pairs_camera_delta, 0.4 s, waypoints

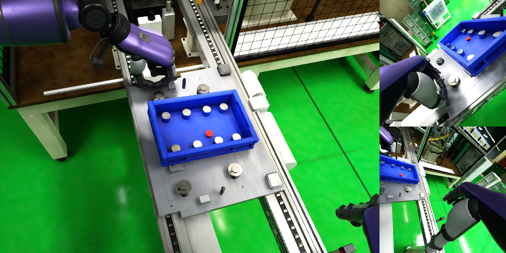R 269 247 553, -7 52 85, 47 -74 48, 168, tips 26 -18 216, 37 182 218, 7 183 219, -22 184 213, -49 181 180. L -124 -142 1069, -7 52 85, -99 9 -14, 0, tips 30 -70 195, 32 -92 198, 11 -76 123, -17 -71 110, -37 -69 99. Camera 864, 7 -52 -85

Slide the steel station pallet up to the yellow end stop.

R: position x=-1 y=+0 z=+1 ring ring_x=+0 ring_y=+0 ring_z=+0 | L: position x=-1 y=+3 z=+5 rotation rx=+0.3 ry=+0.1 rz=-0.1 thumb thumb_x=+1 thumb_y=-3 thumb_z=-1 index index_x=+0 index_y=+4 index_z=-2 middle middle_x=+0 middle_y=-1 middle_z=-9 ring ring_x=-1 ring_y=-1 ring_z=-8 little little_x=+0 little_y=-2 little_z=-7
